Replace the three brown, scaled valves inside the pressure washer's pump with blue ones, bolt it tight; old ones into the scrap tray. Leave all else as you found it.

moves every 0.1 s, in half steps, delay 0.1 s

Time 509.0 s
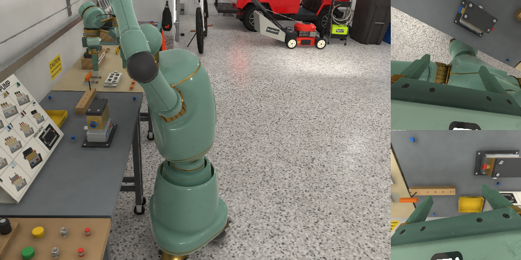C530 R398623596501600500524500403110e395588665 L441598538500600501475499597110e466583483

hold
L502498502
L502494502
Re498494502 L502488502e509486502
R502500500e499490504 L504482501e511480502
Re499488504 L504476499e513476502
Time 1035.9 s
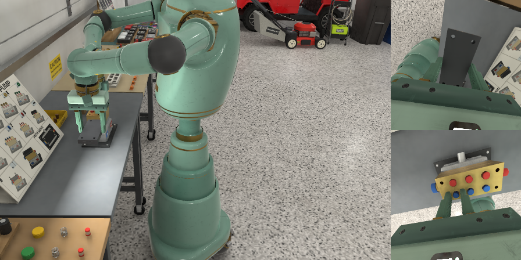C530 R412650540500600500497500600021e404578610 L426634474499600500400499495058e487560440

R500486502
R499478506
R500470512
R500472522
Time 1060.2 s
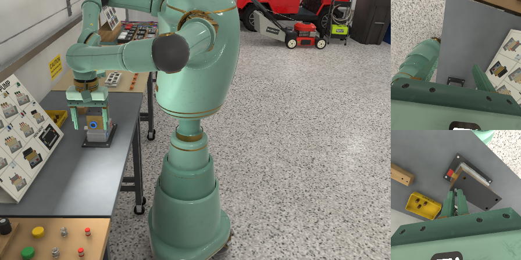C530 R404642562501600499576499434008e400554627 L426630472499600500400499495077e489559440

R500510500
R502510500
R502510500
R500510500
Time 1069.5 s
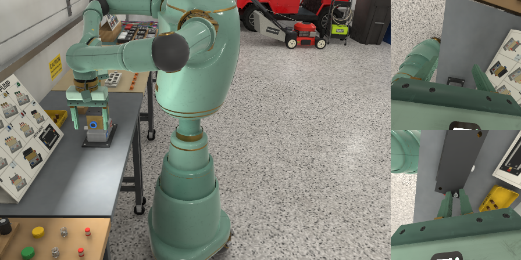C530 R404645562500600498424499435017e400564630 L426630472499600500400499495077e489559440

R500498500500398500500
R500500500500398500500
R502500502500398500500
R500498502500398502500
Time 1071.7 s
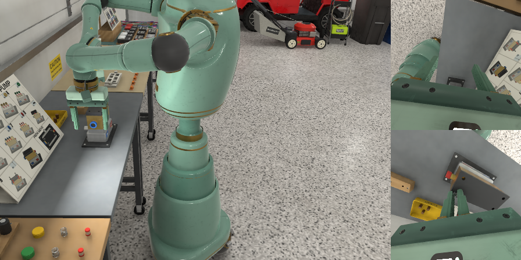C530 R404646562501600500562499422009e400555626 L426630472499600500400499495077e489559440

R502500502500598498500
R502500502500602498500
R502500500500604498500
R504500499500604498500e498526511
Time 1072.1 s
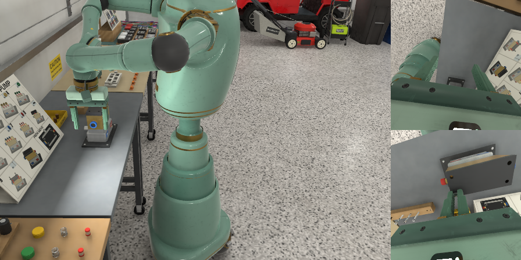C530 R404646562501600499493499400009e400558627 L426630472499600500400499495077e489559440

R504500499500604498500
R504500499500602498500
R504500499500602500500
R504498499500604500500
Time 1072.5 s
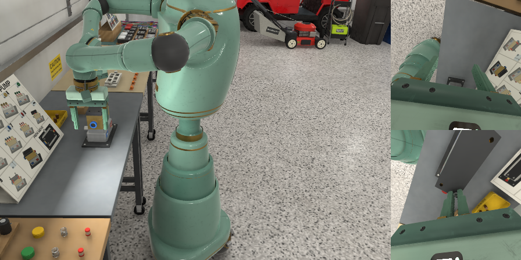C530 R404646562501600499424500435009e400563629 L426630472499600500400499495077e489559440

R504498499498604498500
R502500498498602498500
R502498498500602498500
R502498498500602500500
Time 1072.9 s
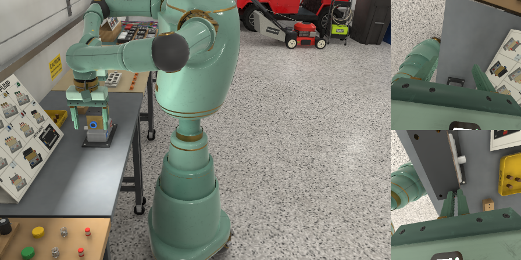C530 R404646562500600499400500507009e400568631 L426630472499600500400499495077e489559440

R502500498500604500500
R502500498498604500500
R502500498498602500500
R500498498500602498500
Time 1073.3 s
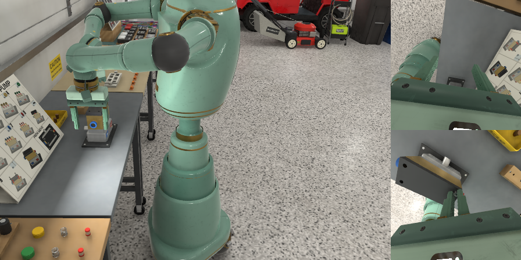C530 R404646562499600499435500576009e400573633 L426630472499600500400499495077e489559440

R500498500500602498500
R500500500498602500500
R500498500498604500500
R500498500500604498500
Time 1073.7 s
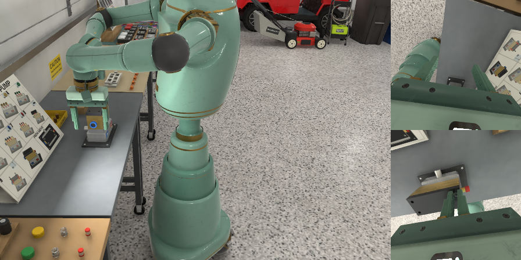C530 R404646562499600499507501600009e401579634 L427630472499600500400499495077e489559440

R500498500500602498500
R500498502500602500500e509536504
R500498502500602500500
R500498502500602498500
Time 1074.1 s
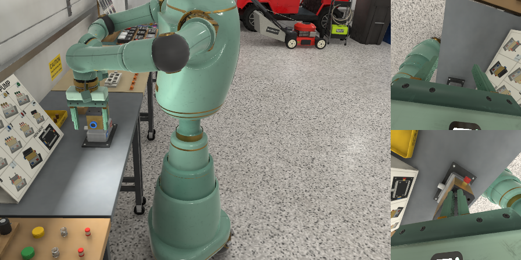C530 R404646562499600500576501565009e403586635 L426630472499600500400499495077e489559440

R500498502500588498500
R500500502500568500509
R500500502500542500500
R502500502
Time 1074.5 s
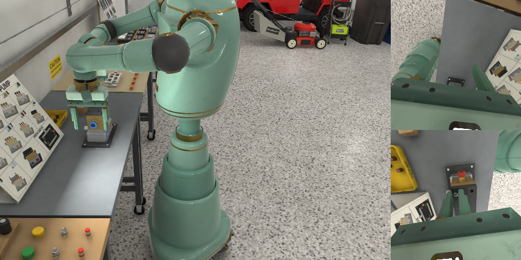C530 R404646562499600500599501510018e405592635 L426630472499600500400499495077e489559440

hold
hold
R502498500500486500500
R500498500500466500500
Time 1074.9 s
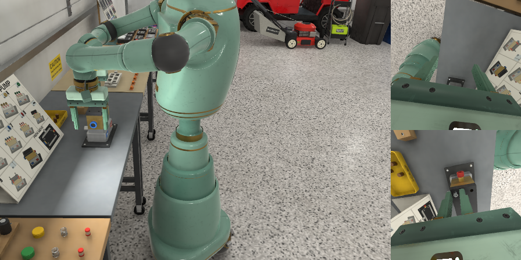C530 R404646562500600500600500509017e405593635 L426630472499600500400499495077e489559440

R500500500500438500500
R500500502500414500500
R500498502500402502500
R502498500500398502500
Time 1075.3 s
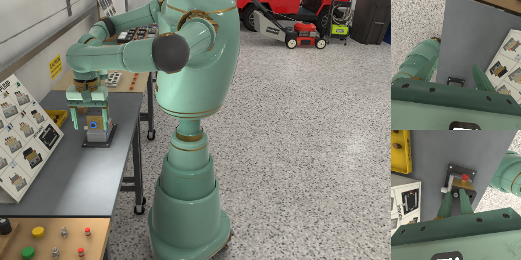C530 R404646562500600500582500557017e404589635 L426630472499600500400499495077e489559440

R502500500500398500500
R500500500500398500500
R500498500500398500500
R500498500500398502500
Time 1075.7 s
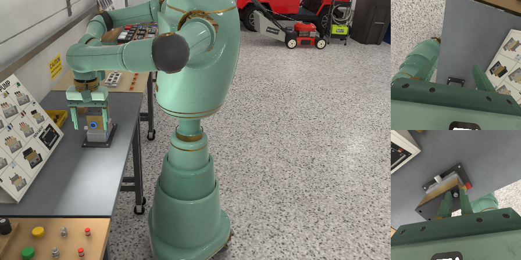C530 R404646562499600499517501599017e402582634 L426630472499600500400499495077e489559440

R500498500498398502500
R502498500500396500500
R500498502500396500500
R500498500500398500500
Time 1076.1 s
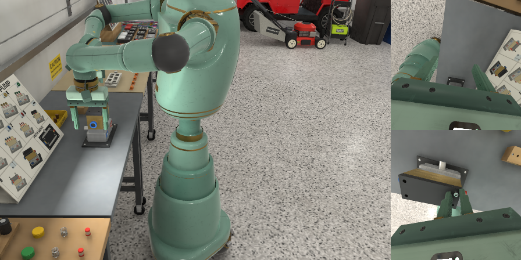C530 R404646562499600499442500582017e400575633 L426630472499600500400499495077e489559440

R500498500500398500500
R500498502498398500500
R500500502498398500500
R500500502500398502500
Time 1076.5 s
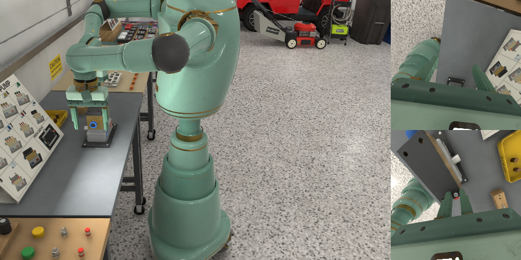C530 R404646562500600498402500517017e400569632 L426630472499600500400499495077e489559440

R500498500500398502500
R502498500500398500500
R502500500500396500500
R500500500500396500500
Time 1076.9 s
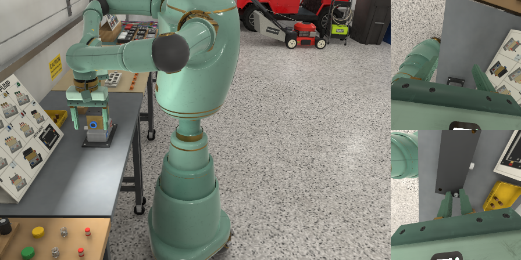C530 R404646562500600499418499443017e400564630 L426630472499600500400499495077e489559440

R500498500500398500500
R500498500500398500500
R502500500500398500500
R500498500500398502500
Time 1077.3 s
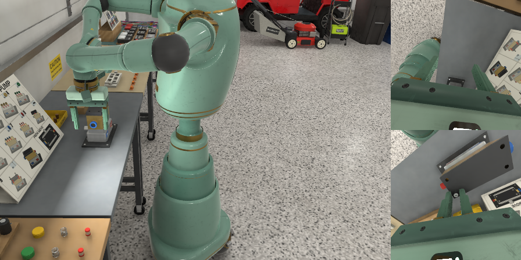C530 R404646562501600499483499401017e400560628 L426630472499600500400499495077e489559440

R500498502500398502500
R500498500500398500500
R502500500500410500500
R500500500500432500500
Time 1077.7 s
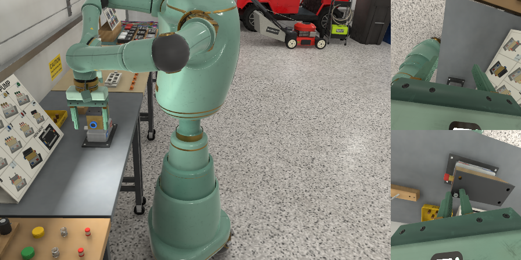C530 R404646562501600500556499417017e400556626 L426630472499600500400499495077e489559440

R500500502500460500500
R500498502500484500500
hold
hold
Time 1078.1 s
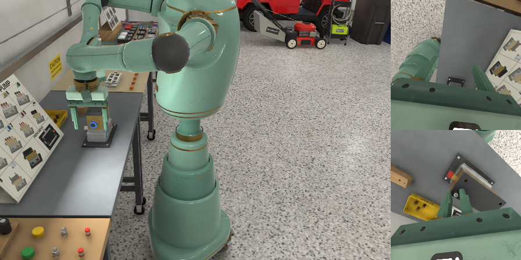C530 R404646562501600500576499435017e400554625 L426630472499600500400499495077e489559440

R502500500500500500489
hold
hold
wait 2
R502500500500514500500
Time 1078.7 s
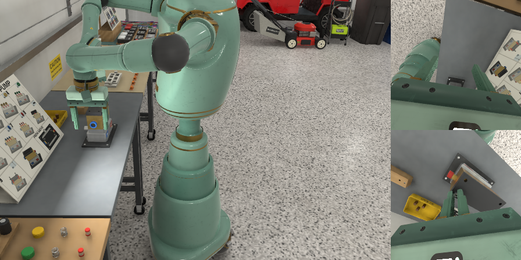C530 R404646562501600500576499435009e400554625 L426630472499600500400499495077e489559440

R502500500500536500500
R502500500500562500500
R502498502500586500500e496518513
R500498502500598500500
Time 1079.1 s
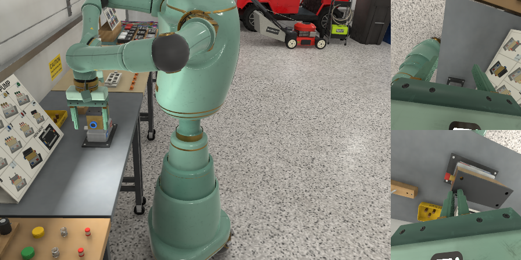C530 R404646562501600500548500412009e400555625 L426630472499600500400499495077e489559440

R500498502500602498500
R500498500500602498500
R502500500500602500500
R502500502500604500500
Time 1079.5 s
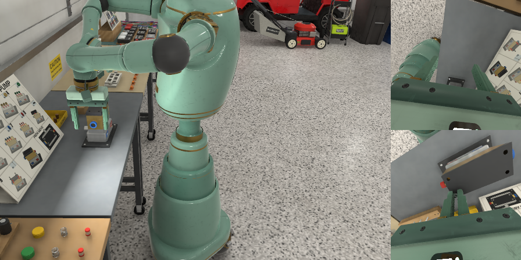C530 R404646562501600499473500404009e400560628 L427630472499600500400499495077e489560439

R502500502500604498500
R502500502500602498500
R502500502500602500500
R502500502500602500500
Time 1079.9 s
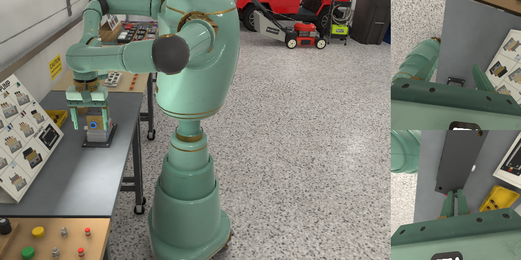C530 R404646562501600499413500451009e399564629 L426630472499600500400499495077e489560439

R502500502500602500500
R500500502500604498500
R500500502500604498500
R500500502500602500500
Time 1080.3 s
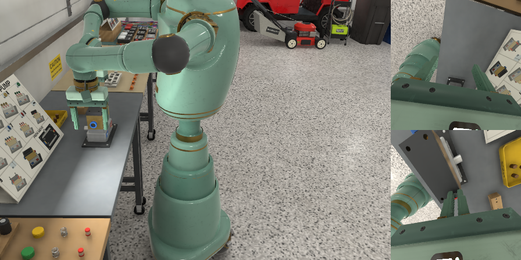C530 R404646562500600498404500527009e399569631 L426630472499600500400499495077e489560439

R500500502500602500500e506532509
R500500500500602498500
R500500500500602498500
R502500500500602500500
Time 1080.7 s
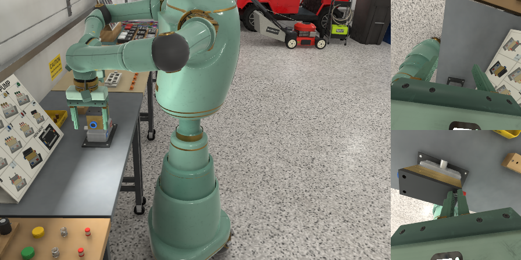C530 R404646562499600499451501587009e400575633 L426630472499600500400499495077e489559440

R502500500500604500500
R502500500500602498500
R502500500500602498500
R502500500500602500500
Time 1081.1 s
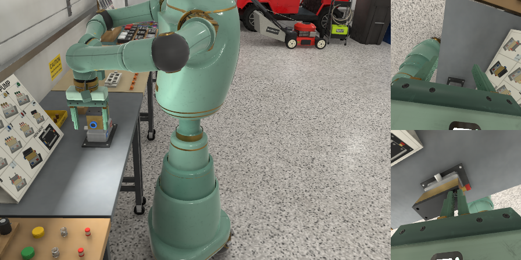C530 R404646562499600499527501596009e401581634 L426630472499600500400499495077e489559440

R502500500500602500500
R502500500500602498500
R502500500500602498500
R502500500500588498500
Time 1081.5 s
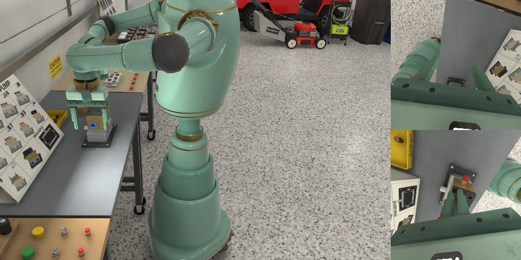C530 R404646562500600500587500549009e403588635 L426630472499600500400499495077e489559440

R502500500500568500509
R502500500500542500500
hold
R500500500500488500500
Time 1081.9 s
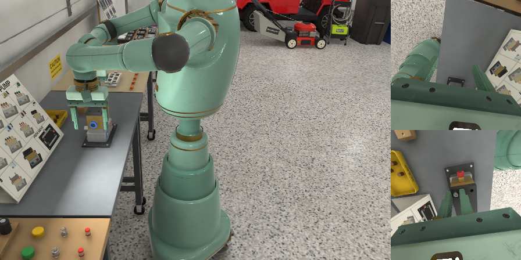C530 R404646562500600501600500507018e405592635 L426630472499600500400499495077e489559440

R500500500500464500500
R500498500500438500500
R500498500498414500500
R502500502500402500500
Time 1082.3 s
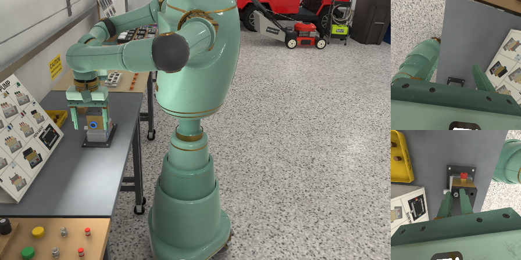C530 R404646562500600500591500541018e404590634 L426630472499600500400499495077e489559440

R502498502500398500500
R500498500500398500500
R500498500500398500500
R500498500498398500500
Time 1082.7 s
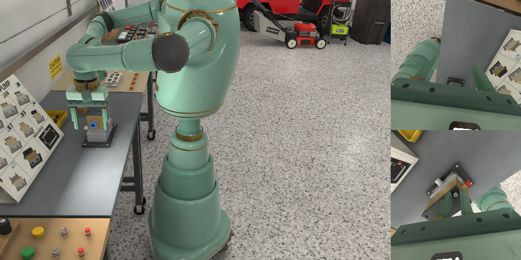C530 R404646562499600500536500593018e402583634 L426630472499600500400499495077e489559440

R500500500498398500500
R500500502500398502500
R500498500500398502500
R502498500500396500500
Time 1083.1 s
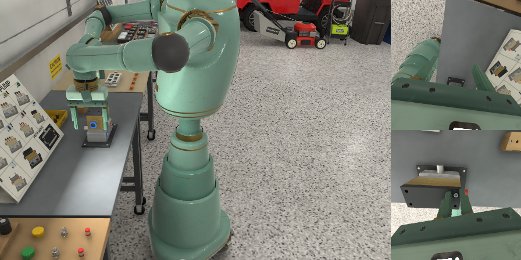C530 R404646562499600499460500592018e401577633 L426630472499600500400499495077e489559440

R502498500500396500500
R500498502500398500500
R500498502500398500500
R500500500500398500500
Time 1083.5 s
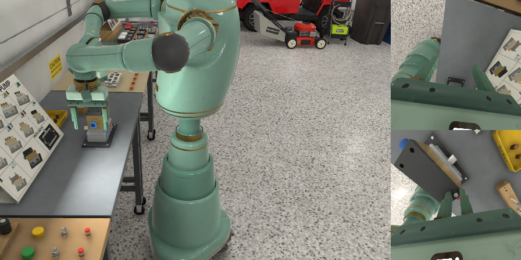C530 R404646562500600499407500536018e400570632 L426630472499600500400499495077e489559440

R500500500500398500500
R500498500498398500500
R500498502498398500500
R502500502500398502500
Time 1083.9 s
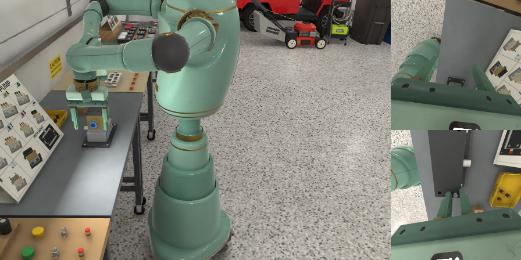C530 R404646562501600498408500460018e400565630 L426630472499600500400499495077e489559440

R502500500500398502500
R502500500500398500500
R502498500500396500500
R500498502500396500500
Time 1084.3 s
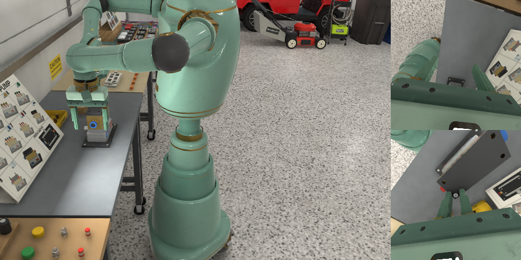C530 R404646562501600499464499407018e400560628 L426630472499600500400499495077e489559440

R500498502500398500500
R500500502500398500500
R500498500500398502500
R500498500500412502500
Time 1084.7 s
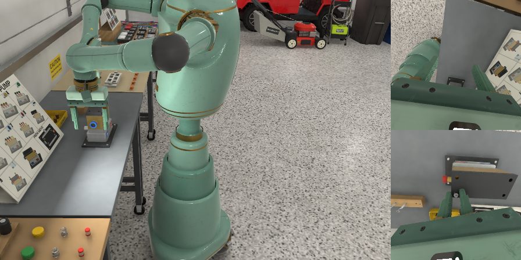C530 R404646562501600499540499408018e400557626 L426630472499600500400499495077e489559440

R500498500500432500500
R502500502500458500500
hold
hold
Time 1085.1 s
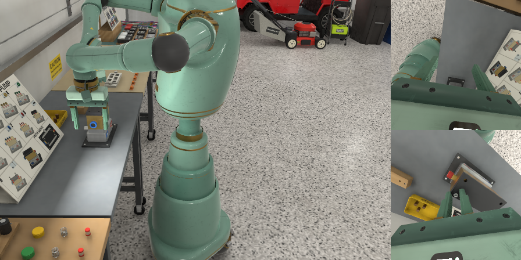C530 R404646562501600500575499434018e400554625 L426630472499600500400499495077e489559440

R500498500500500500489
hold
hold
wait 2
R500498500500510500500
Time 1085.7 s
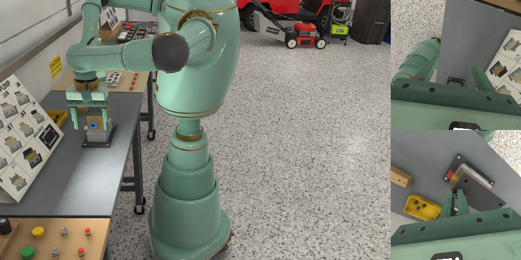C530 R404646562501600500576499435009e400554625 L426630472499600500400499495077e489559440

R500498500500528500500
R500498500500548500500e498514509
R500498500500566500500e498516509
R500498500500578500500
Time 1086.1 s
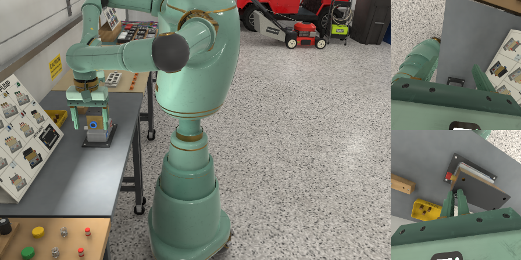C530 R404646562501600500561499421009e400556626 L426630472499600500400499495077e489559440

R500498500500580500500
R500500500500580498500
R500500500500580498500
R500500502500580500500
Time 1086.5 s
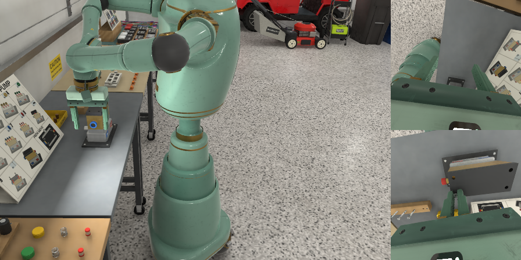C530 R404646562501600500505500400009e400559627 L426630472499600500400499495077e489559440

R500500502500578500500
R500500502500578500500
R500498500500580500500
R500498500500580500500
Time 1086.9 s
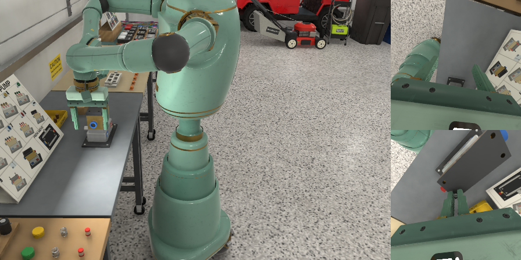C530 R404646562501600499447500415009e400562628 L426630472499600500400499495077e489559440

R500498500500580500500
R500498502500580500500
R500498502500580500500
R502498502500580500500
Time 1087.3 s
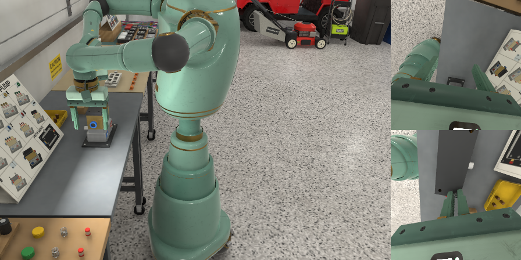C530 R404646562500600499408500461009e400565630 L426630472499600500400499495077e489559440

R502498502500580500500
R502498502500578500500
R502498502500578500500
R502498502500580498500
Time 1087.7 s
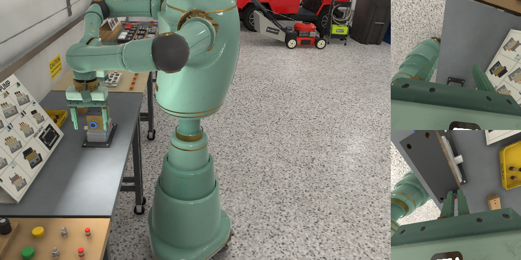C530 R404646562500600499402500521009e400569631 L426630472499600500400499495077e489559440

R502498502500580498500
R502500502500580500500
R502500502500580500500
R504500499500578498500
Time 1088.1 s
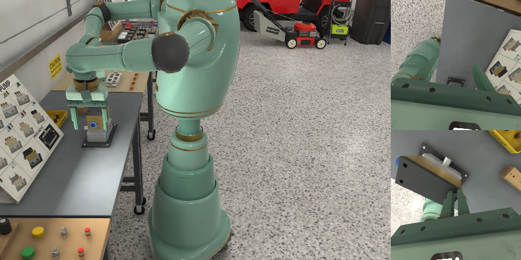C530 R404646562499600499432500573009e400573632 L426630472499600500400499495077e489559440

R504500499500578498500
R502500500500580500500
R502500502500580500500
R502498502500580498500
